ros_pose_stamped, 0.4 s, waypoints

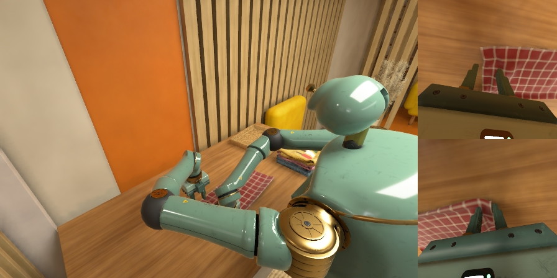R 400 154 787, 16 -8 -98, -5 100 -8, 24. L 543 169 830, -5 -4 -100, -7 -100 5, 40. Base. Camera 38 505 1477, 67 -55 -50, -66 -74 -6
right_pose: {position: {x: 0.3998, y: 0.1540, z: 0.7874}, orientation: {x: -0.026, y: 0.996, z: -0.040, w: 0.077}}
right_gripper: {position: 0.0243}
left_pose: {position: {x: 0.5431, y: 0.1692, z: 0.8301}, orientation: {x: 0.999, y: -0.035, z: -0.023, w: 0.023}}
left_gripper: {position: 0.0401}
base: {forward: 0.0000, left: 0.0000, turn_left: 0.000}

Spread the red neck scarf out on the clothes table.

right_pose: {position: {x: 0.3977, y: 0.1498, z: 0.8251}, orientation: {x: 0.021, y: 0.997, z: -0.024, w: 0.077}}
right_gripper: {position: 0.0242}
left_pose: {position: {x: 0.5508, y: 0.1718, z: 0.8321}, orientation: {x: 0.992, y: -0.124, z: -0.014, w: 0.018}}
left_gripper: {position: 0.0355}
base: {forward: 0.0000, left: -0.0001, turn_left: 0.000}
